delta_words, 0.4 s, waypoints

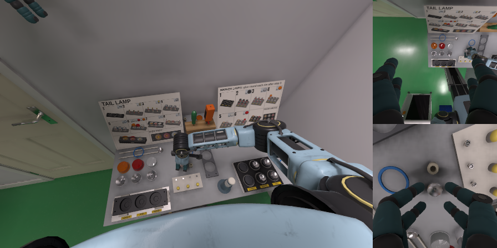R -15 662 223, 1 100 0, -16 0 -99, 30, tips 19 -23 131, 19 23 131, -19 23 131, -19 -23 131. L -359 67 303, 0 100 0, 98 0 18, 112, tips 19 66 131, 19 -66 131, -19 -66 131, -19 66 131. Base. Head -10 54. Camera 713, 0 81 59, 100 0 0

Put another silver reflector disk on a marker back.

R left 7 down 8 tipaway 0 close 1t500500500i500500500m500500500r500500500 L right 1 tipaway 0 B500500500
